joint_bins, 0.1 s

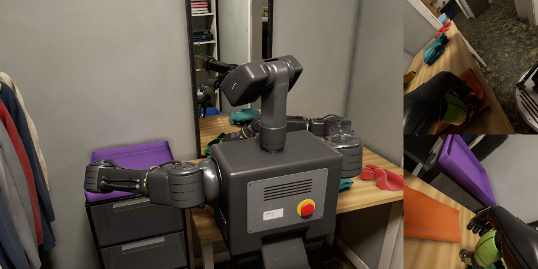R joints 80 36 -86 89 83 -39 -22, 579 -55 932, 30 7 -95, 34 93 17, 40, tips 15 20 124, 21 74 126, 4 75 125, -12 75 122, -27 77 109. L joints 77 50 -111 128 70 -32 -10, 287 63 818, 0 -6 -100, -1 100 -6, 0, tips 17 -46 120, 21 -60 125, 4 -58 124, -13 -57 121, -28 -58 110. Torso joints 406. Base. Camera -609 303 1580, 90 -18 -40, -22 -97 -6

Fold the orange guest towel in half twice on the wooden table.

128 128 128 128 128 128 128 107 128 128 128 128 128 128 128 128 128 128 128 128 128 128 128 128 128 128 128 128 128 128 0 128 127 127 128 129 128 128 129 128 128 128 128 128 128 128 128 128 128 128
